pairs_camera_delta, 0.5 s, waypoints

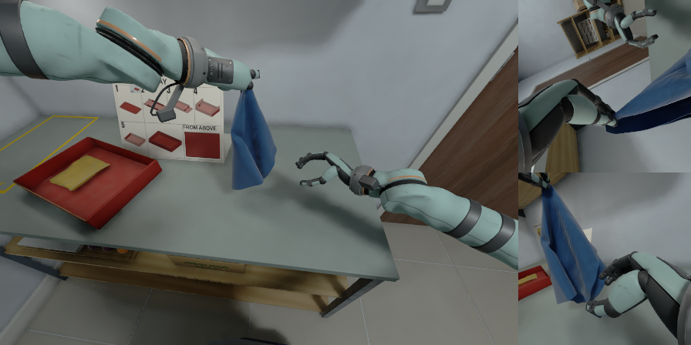R 106 1 483, -87 30 40, -4 -84 54, 39, tips 12 13 104, 18 65 105, 3 65 106. L -27 -180 392, 20 -35 91, -98 -14 16, 0, tips 13 -33 106, 17 -44 106, 2 -40 106. Base. Head 8 36. Camera 1314, -3 -68 -73

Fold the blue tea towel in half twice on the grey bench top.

R: position x=-31 y=+3 z=+8 rotation rx=-10.7 ry=+4.5 rz=+14.6 thumb thumb_x=+0 thumb_y=+0 thumb_z=+0 index index_x=+0 index_y=+0 index_z=+0 middle middle_x=+0 middle_y=+0 middle_z=+0 | L: position x=-1 y=+0 z=+0 thumb thumb_x=+2 thumb_y=-26 thumb_z=-10 index index_x=-1 index_y=+16 index_z=-7 middle middle_x=+2 middle_y=+6 middle_z=-4 | base forward=+0 left=+0 turn_left=+0.0
